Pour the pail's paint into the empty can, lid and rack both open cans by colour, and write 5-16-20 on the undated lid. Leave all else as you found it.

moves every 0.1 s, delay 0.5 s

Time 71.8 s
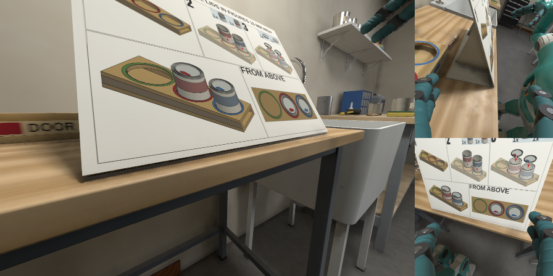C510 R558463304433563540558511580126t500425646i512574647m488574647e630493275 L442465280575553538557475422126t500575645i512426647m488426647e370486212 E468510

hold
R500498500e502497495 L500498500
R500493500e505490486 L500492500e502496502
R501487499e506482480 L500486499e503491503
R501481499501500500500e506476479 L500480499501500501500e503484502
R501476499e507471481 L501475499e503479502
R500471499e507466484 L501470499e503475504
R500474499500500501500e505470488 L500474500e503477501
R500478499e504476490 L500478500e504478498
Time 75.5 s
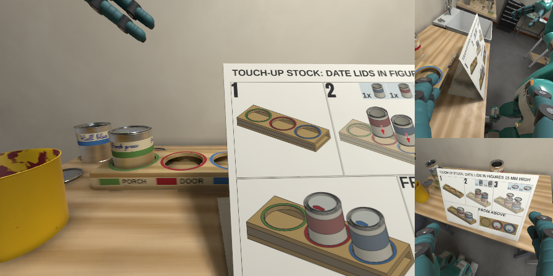C517 R591469251470563571595510531126t500425646i512574647m488574647e630487163 L483471300583553486500475403126t500575645i512426647m488426647e391492276 E504517

hold
hold
hold
hold
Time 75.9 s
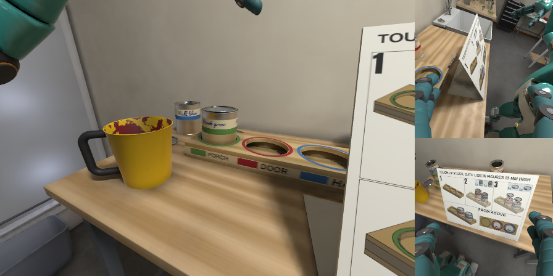C522 R592467214500563578599510492126t500425646i512574647m488574647e594485118 L512470301572553455462475411126t500575645i512426647m488426647e417491315 E527522

R505501500504494502500 L489500510501495503500
R509503500508487503500 L478501520503490506500
R510503503511481504500 L469502527505487507500
R508503508512477505500 L464502532505485507500
R503502517513475506500 L461502536505483507500
R496500526514475506500 L460502538506482507500
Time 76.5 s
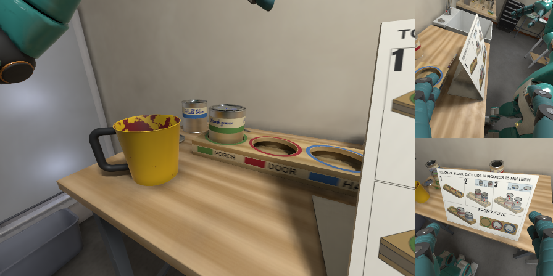C522 R591467212501563578599511491126t500425646i512574647m488574647e591487116 L513470301571554454461475411126t500575645i512426647m488426647e417489317 E528522

R487498535513477505500 L459503538506481506500
R479496541511480504500 L459503537506481504500
R474495545509483503500 L460503536506481502500
R470495548507486502500 L459503537506480501500
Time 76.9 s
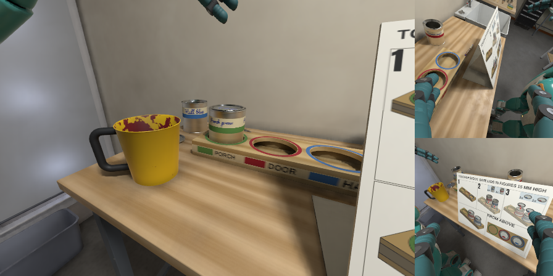C522 R595468214471547583596517524126t500425646i512574647m488574647e594498122 L498471315572564473484479404126t500575645i512426647m488426647e402484312 E528522

R467495547505490502500 L460503537506480500500
R465495547504493501500 L460503537507481499500
R463496547503495500500 L460504536507481498500
R463496546502496500500 L462504535507482497500
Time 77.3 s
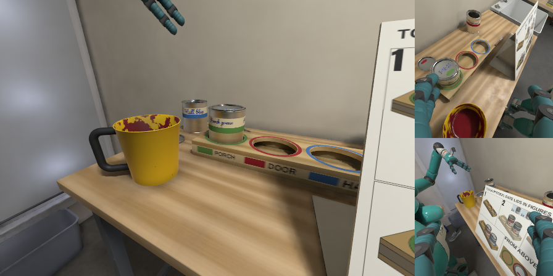C522 R587466231441529575580516557126t500425646i512574647m488574647e605499136 L480472332571570500513487402126t500575645i512426647m488426647e387480303 E528522

R465497541501498500500e516467536 L470503528505486496500
R466498538500499499500e513471539 L477502522504489497500
R466499536500500498500e510489549 L485501514503493498500
R464499537500500498500e507500557 L494501505502497499500
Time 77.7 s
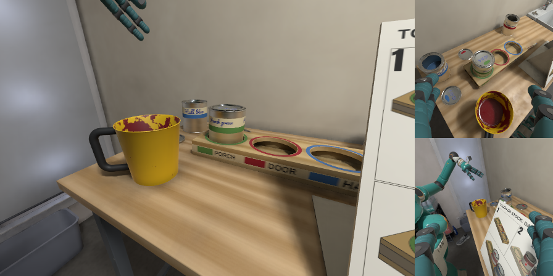C522 R575464249430523567571513569126t500425646i512574647m488574647e614493148 L464473347568569524538495408126t500575645i512426647m488426647e379480296 E528522

R461500539499501498500e504494560 L499501501
R458501540498501497500e500484561
R455503539497502497500e495481561
R453503537497503496500 L500498499500500500500
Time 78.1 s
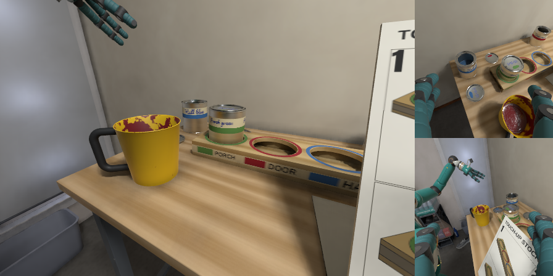C522 R559463268427523564567512573126t500425646i512574647m488574647e621480165 L450475361564563545558500418126t500575645i512426647m488426647e375485291 E528522

R453507535497503495500
R453510533496504494500
R451514529495505493500
R450518524494506493500
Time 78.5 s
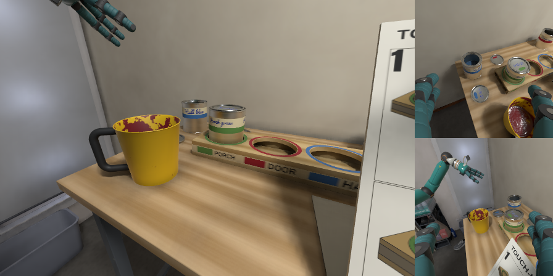C522 R543464286428527564568511573126t500425646i512574647m488574647e623477191 L448475362563562547560500420126t500575645i512426647m488426647e374486290 E528522

R450523518494507492500 L500500500
R451527511493508491500e458492549
R455532503493508490500
R460535494493507490500
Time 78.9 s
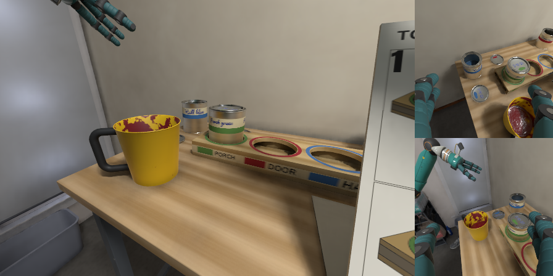C522 R520468304434538565572509568126t500425646i512574647m488574647e613469225 L449475362563562547560500420126t500575645i512426647m488426647e374486290 E528522

R466535488493506490500
R475530487494505492500e468498520 L500500500
R483522489496503495500e478498512
R493510494
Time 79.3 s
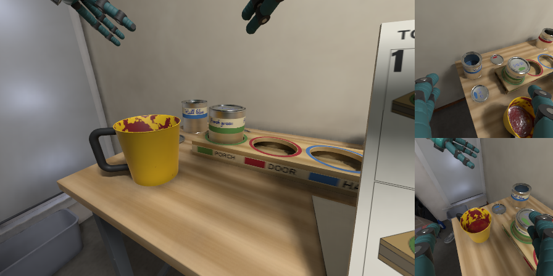C522 R501478311444551566579507561126t500425646i512574647m488574647e599466242 L449475362563562547560500420126t500575645i512426647m488426647e374486290 E528522

R499502498499500499500
hold
R499500500500500500500
R499500500
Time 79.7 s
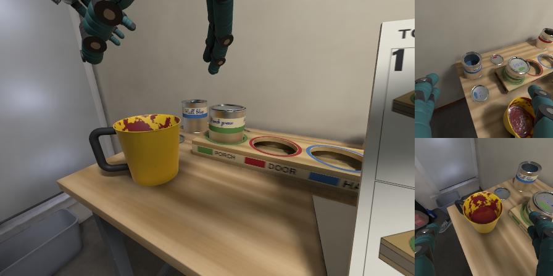C522 R486493307459564564585501553126t500425646i512574647m488574647e583466255 L449475362563562547560500420126t500575645i512426647m488426647e375486290 E528522

hold
Rt500499499i500502499m500502499
Rt500492496i500508496m500508496
Rt500482489i500518490m500518490
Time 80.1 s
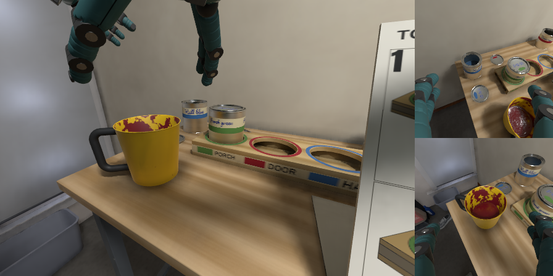C522 R484496305461567564585500552126t500425646i512574647m488574647e580466256 L449475362563562547560500420126t500575645i512426647m488426647e374486290 E528522

Rt500477483i500524485m500524485
Rt500481484i500521485m500521485
Ri500513490m500513490
hold
hold
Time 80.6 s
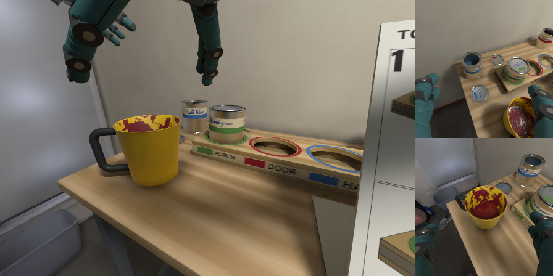C522 R484496305461566564585500552126t500420643i512578645m488578645e580466256 L449475362563562547560500420126t500575645i512426647m488426647e375486290 E528522

hold
R497510506t500508507i500491505m500491505
R493520513t500502501i500498501m500498501
R490528518t500508506i500494505m500494505
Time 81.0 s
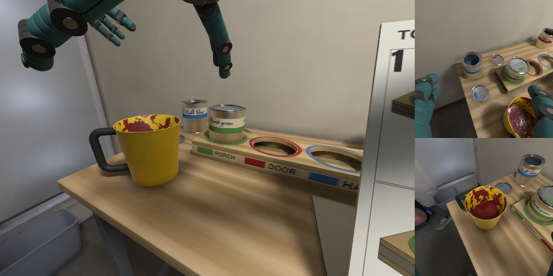C522 R484496305461566564585500552126t500400627i512600630m488600630e580466256 L449475362563562547560500420126t500575645i512426647m488426647e375486290 E528522

R488532520t500504503i500494503m500494503
R487535521i500495503m500495503e485521506
R487535521t500501502i500497501m500497501e484519505
R488533521t500502502i500498501m500498501e484519504
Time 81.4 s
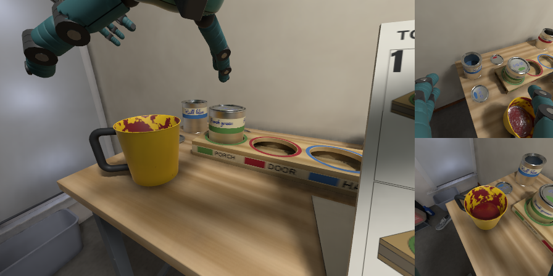C522 R483499307461567564585500552126t500402629i512598632m488598632e580467257 L449475362563562547560500420126t500575645i512426647m488426647e375486290 E528522

R488530520t500503503e483518503
R489527518t500506504i500494503m500494503e484516503
R490522516t500512507i500489506m500489506e485512502
R492517513t500505504i500494505m500494505
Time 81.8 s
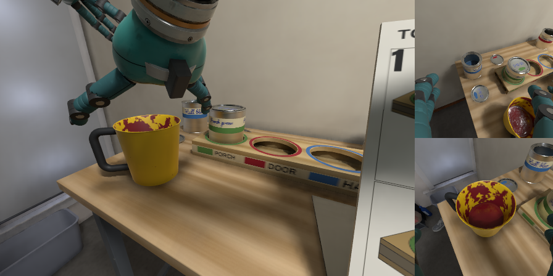C522 R477515318461567563585500552126t500406632i512592635m488592635e572478260 L449475362563562547560500420126t500575645i512426647m488426647e375486290 E528522

R494512509t500502502
R497507504t500506503i500496502m500496502
Rt500501501i500500501m500498502
Rt500502502i500501500m500496503
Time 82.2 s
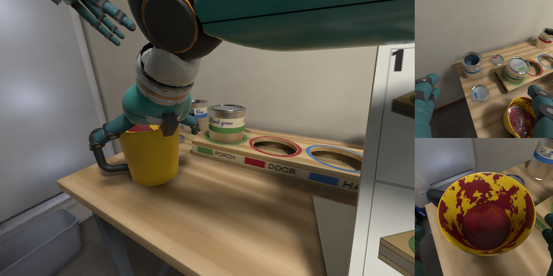C522 R473528326461567563585500552126t500413637i512586638m488586638e564485261 L449475362563562547560500420126t500575645i512426647m488426647e375486290 E528522

Rt500504503i500502499m500494504
Rt500510505m500487504
Rt500511504m500487503
Rt500509502m500490501
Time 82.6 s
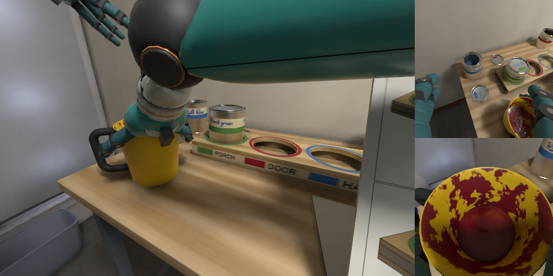C522 R471531328461567564585500552126t500418641i512583641m488582642e562487261 L449475362563562547560500420126t500575645i512426647m488426647e375486290 E528522

Rm500487500
Rm500500501
Rt500501500m500502500
Rt500506500m500504500
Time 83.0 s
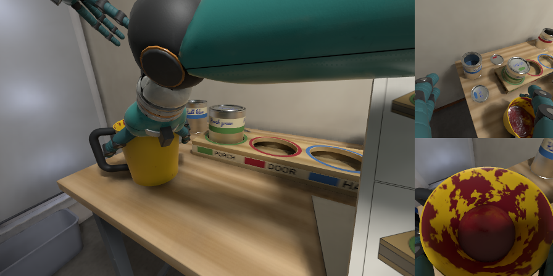C522 R471531328461567564585500552126t500424644i512585640m488573646e562487261 L449475362563562547560500420126t500575645i512426647m488426647e375486290 E528522

Rt500509500
Rt500509500
Rt500505503i500493504m500492502
Rt500515504i500484507m500481503
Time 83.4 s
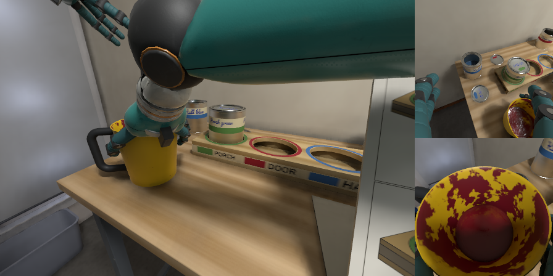C522 R471531328461567564585500552126t500431646i512585640m488567647e562487261 L449475362563562547560500420126t500575645i512426647m488426647e375486290 E528522

Rt500526503i500478508m500474503
R500499501t500527502i500485505
R501493501t500531499i500488504m500472501
R504485501t500532499i500491504m500471501
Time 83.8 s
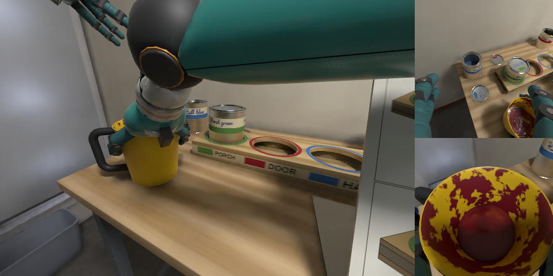C522 R471531328461567564585500552123t500437645i512585640m488568646e562487261 L449475362563562547560500420126t500575645i512426647m488426647e375486290 E528522

R510474500501502501500
R518468498500504501500t500531500e516481499
R525464498499505502500e521478497
R530462499499506502500e524479494
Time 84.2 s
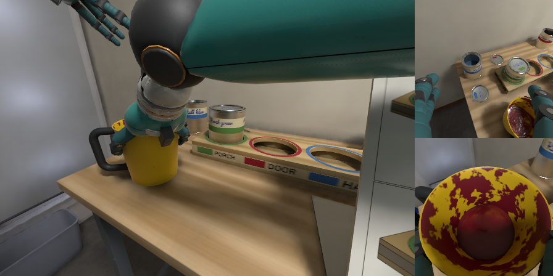C522 R471531328461567563585501552114t500438647i512572645m488564647e562487261 L449475362563562547560500420126t500575645i512426647m488426647e375486290 E528522

R532461499500507502500e525479492
R533461499500507502500i500491503e524479491
R533461499499506503500e524479490
R533461499499506503500e522479488
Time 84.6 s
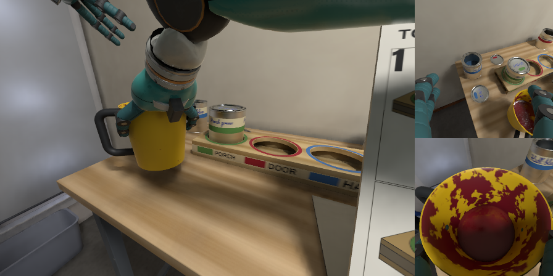C522 R477519328463567565587501549114t500438647i512574645m488564647e566481261 L449475362563562547560500420126t500575645i512426647m488426647e375486290 E528522

R533462499499507502500i500493503m500470502e520479488
R532461499500507502500e519478487
R533463499499507502500e518481487
R533461499499506502500e517480486
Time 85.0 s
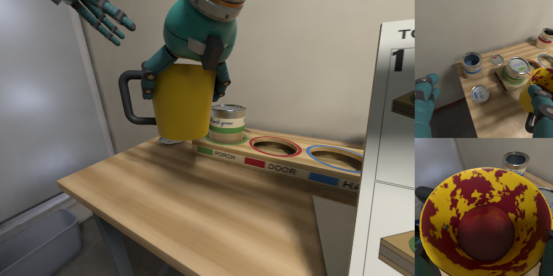C522 R493500327467566568592506539114t500438647i512573645m488564647e580470256 L449475362563562547560500420126t500575645i512426647m488426647e375486290 E528522

R533462499500506502500i500494503m500469502e516481485
R531464499500506502500e513483486
R526468499500506502500e510485488
R520475499500505501500e507488491
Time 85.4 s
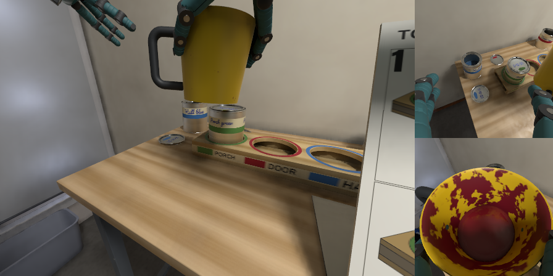C522 R506486327472566570595509530114t500438647i512574645m488564647e587463252 L449475362563562547560500420126t500575645i512426647m488426647e375486290 E528522

R511486500e504493495
hold
R501499500500500501500i500494502m500468502
hold
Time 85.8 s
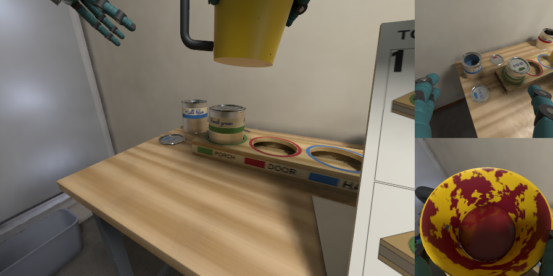C522 R521468326476565572597512521115t500438647i512575645m488564647e594454245 L449475362563562547560500420126t500575645i512426647m488426647e374486290 E528522

R500499499
hold
Rt500531500i500496502m500467502
B500499500
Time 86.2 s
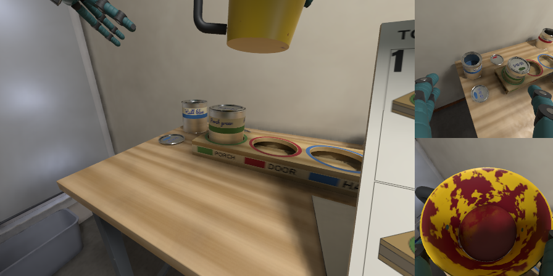C522 R524465326478565572597513519115t500438647i512575645m488564647e595452244 L449475362563562547560500420126t500575645i512426647m488426647e375486290 E528522

B501497501
B503493503
Ri500497502 B505488505
B507484507
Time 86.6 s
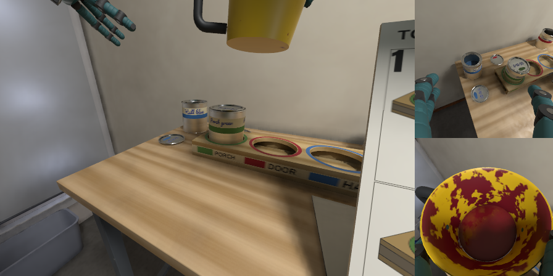C522 R524465326477565572597513519115t500438647i512575645m488565647e595452243 L449475362563562547560500420126t500575645i512426647m488426647e375486290 E528522

B508480509
B509477510
B510474511
B512471512
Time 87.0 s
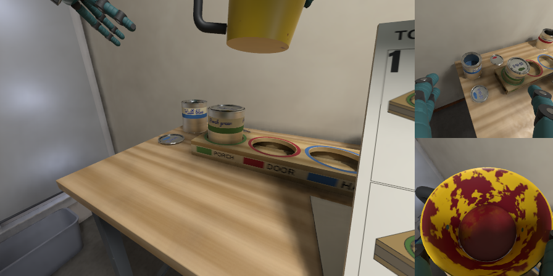C522 R524465326477565572597513519115t500438647i512575644m488565647e595452243 L449475362563561547560500420126t500575645i512426647m488426647e374486290 E528522

B513468514
B513467515
Ri500495502m500466502 B514465515
B515464515
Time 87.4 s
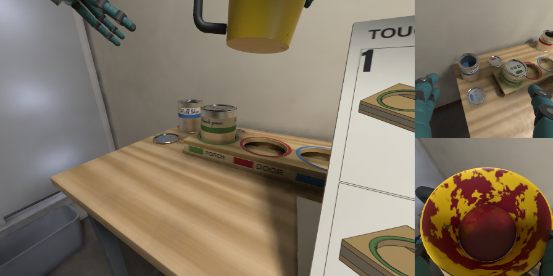C522 R524465326477565572597513519116t500438647i512577644m488565647e595452244 L449475362563562547560500420126t500575645i512426647m488426647e375486290 E528522

B515463516
B515463516
B515463516
Rt500531500m500465502 B515464516
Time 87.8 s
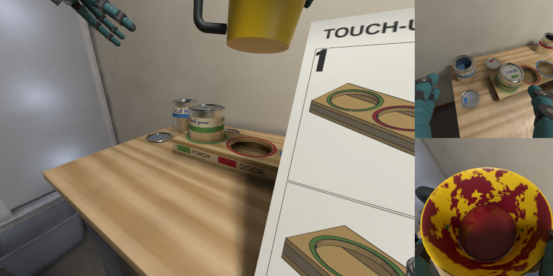C522 R524465326477565572597513519116t500438647i512577644m488565647e593452243 L449475362563562547560500420126t500575645i512426647m488426647e373486291 E528522

B514465515
B513467514
B512469513
B512471513
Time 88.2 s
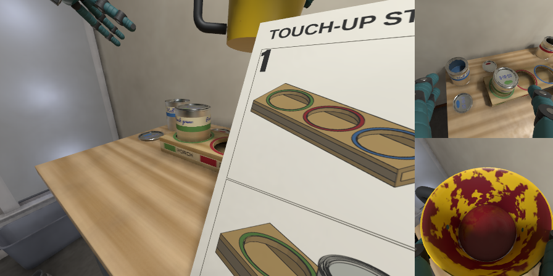C522 R524465326477565572597513519115t500438647i512576644m488565647e595452244 L449475362563562547560500420126t500575645i512426647m488426647e374486290 E528522

B511474511
Rm500464501 B509478510
B507481508
B506484507
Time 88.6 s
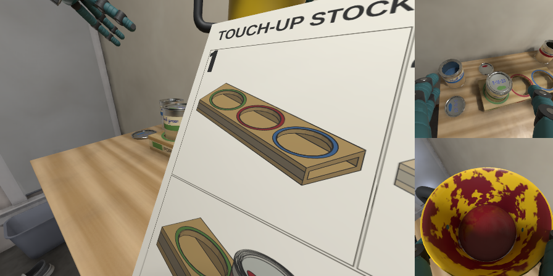C522 R524465326477565572597513519115t500438647i512576644m488565647e595452244 L449475362563562547560500420126t500575645i512426647m488426647e374486290 E528522

B505489505
B503493503
hold
Rt500532500m500463501
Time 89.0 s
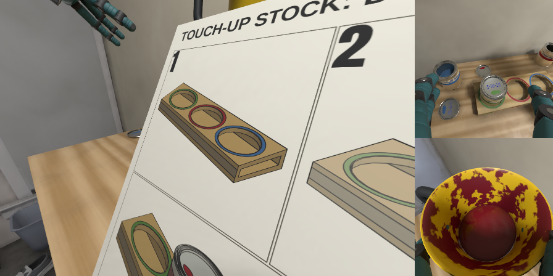C522 R524465326477565572597513519115t500438647i512576644m488565647e595452243 L449475362563562547560500420126t500575645i512426647m488426647e374486290 E528522

hold
hold
hold
hold
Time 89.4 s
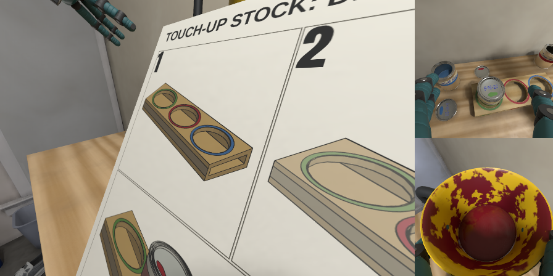C522 R524465326477565572597513519115t500438647i512576644m488565647e595452243 L449475362563562547560500420126t500575645i512426647m488426647e374486290 E528522

hold
hold
hold
hold
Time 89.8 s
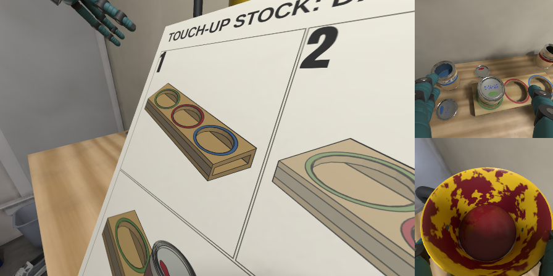C522 R524465326477565572597513519115t500439647i512576644m488565647e595452243 L449475362563562547560500420126t500575645i512426647m488426647e374486290 E528522

hold
hold
hold
hold
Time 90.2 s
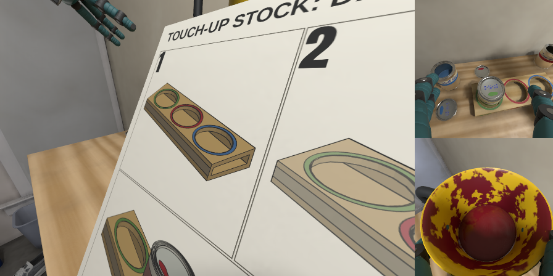C522 R524465326477565572597513519115t500439647i512576644m488565647e595452244 L449475362563562547560500420126t500575645i512426647m488426647e375486290 E528522

R501500499
R504509499
R508520499500501501500
R512529500500502501500
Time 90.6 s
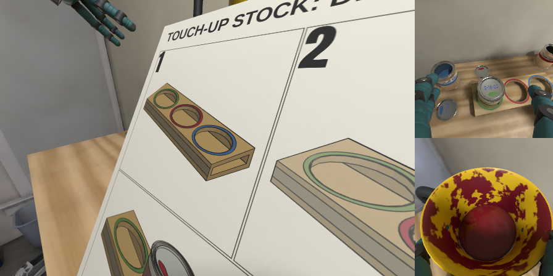C522 R524465326477565572597513519115t500439647i512576644m488565647e595452243 L449475362563562547560500420126t500575645i512426647m488426647e375486290 E528522

R515534500500503501500
R516537500500503501500
R516538500500503501500e512522490
R514538499499503501500e510520491
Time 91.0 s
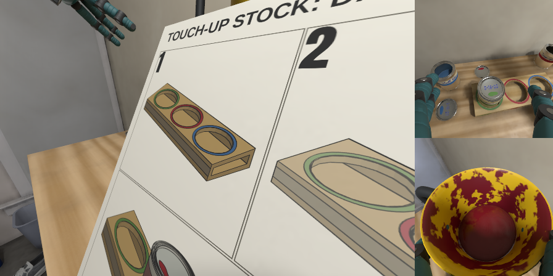C522 R526470326477565572597514518115t500439647i512576644m488565647e597455243 L449475362563562547560500420126t500575645i512426647m488426647e375486290 E528522

R512539499499502502500e508523491
R510539499500502502500e506525492
R509537499500503501500e504523493
R507532499e502520495
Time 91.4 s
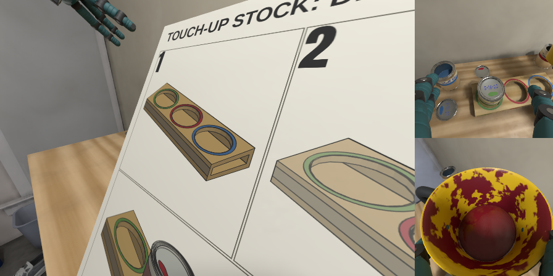C522 R532484326480565573598515514115t500439647i512576644m488565647e601463240 L449475362563562547560500420126t500575645i512426647m488426647e375486290 E528522

R504525499500502501500e501515496
R502513499
R500503499
hold
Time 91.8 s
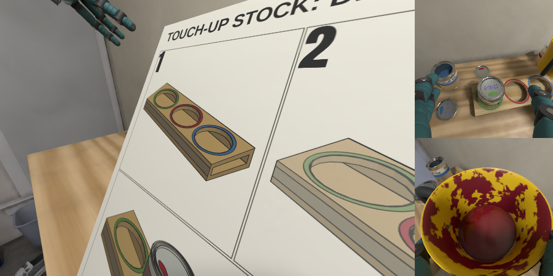C522 R538504327482566573598517509115t500439647i512576644m488565647e605476236 L449475362563562547560500420126t500575645i512426647m488426647e374486290 E528522

hold
R507495499500500504500
R513492498500500509500
R517491498499500513500
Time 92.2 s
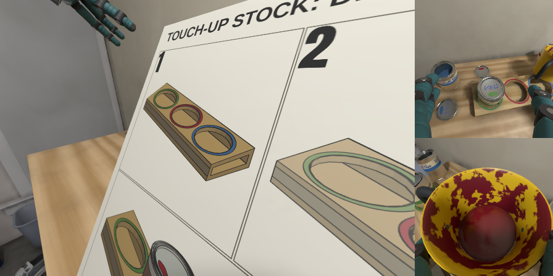C522 R540511327483566573598518507115t500439647i512576644m488565647e605480234 L449475362563562547560500420126t500575645i512426647m488426647e374486290 E528522

R516490498498500516500
R514489499499500517500
R511488500499500517500
R511488501499500517500
